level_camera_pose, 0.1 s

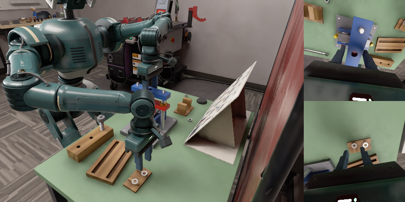R -20 451 422, 0 100 0, -54 0 -84, 36. L -2 337 684, 0 100 0, -54 0 -84, 54. Base. Camera 522, 1 49 87, 100 -1 0
R495613355500600500446500416036 L499584421500600500446500416054 B500500500

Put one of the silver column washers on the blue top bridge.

L499583421
